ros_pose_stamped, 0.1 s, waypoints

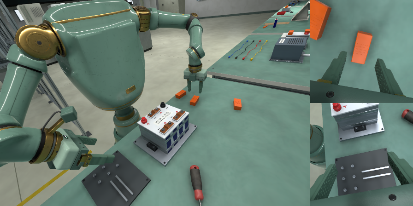R 361 -289 197, 0 62 -79, 100 0 0, 90. L 342 287 85, 0 0 -100, 99 16 0, 51. Base. Camera 680 -335 504, -61 55 -57, 73 66 -15
right_pose: {position: {x: 0.3612, y: -0.2892, z: 0.1968}, orientation: {x: -0.667, y: -0.670, z: -0.230, w: 0.230}}
right_gripper: {position: 0.0902}
left_pose: {position: {x: 0.3425, y: 0.2873, z: 0.0851}, orientation: {x: -0.647, y: -0.763, z: 0.000, w: 0.001}}
left_gripper: {position: 0.0515}
base: {forward: 0.0000, left: 0.0000, turn_left: 0.000}

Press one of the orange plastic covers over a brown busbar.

right_pose: {position: {x: 0.3620, y: -0.2890, z: 0.1960}, orientation: {x: -0.667, y: -0.670, z: -0.231, w: 0.231}}
left_pose: {position: {x: 0.3431, y: 0.2872, z: 0.0805}, orientation: {x: -0.647, y: -0.763, z: 0.000, w: 0.001}}
base: {forward: 0.0003, left: 0.0003, turn_left: 0.000}
